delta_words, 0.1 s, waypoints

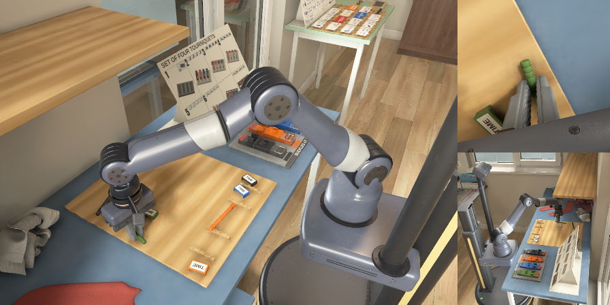R -223 679 528, 0 100 0, -67 0 -74, 10. Base. Camera 698, 0 63 78, 100 0 0

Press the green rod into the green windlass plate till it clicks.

R right 0 ccw 1 close 10 B500500500
